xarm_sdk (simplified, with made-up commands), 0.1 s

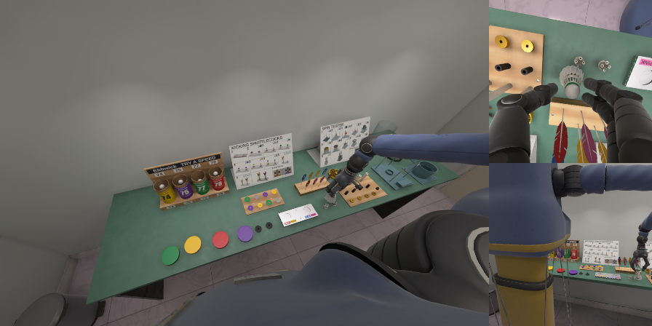R 468 -712 90, 0 0 -100, -9 100 0, 45, tips 0 -35 177, 15 33 178, -15 33 178. Base. Camera 129 -35 935, 63 -19 -75, -30 -95 -1
arm.set_servo_cartesian([467.8, -711.7, 90.1, -179.9, 0.0, -174.8])
arm.set_gripper_position(249)
arm.move_thumb(0.0, -34.5, 177.1)
arm.move_index(15.2, 32.6, 177.8)
arm.move_middle(-15.2, 32.8, 178.5)
base.move(0.0, 0.0, 0.0)

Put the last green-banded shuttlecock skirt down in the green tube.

arm.set_servo_cartesian([467.7, -711.7, 90.0, -179.9, 0.0, -174.8])
arm.set_gripper_position(216)
arm.move_thumb(0.0, -28.5, 176.1)
arm.move_index(15.2, 28.6, 177.8)
arm.move_middle(-15.2, 26.8, 177.5)
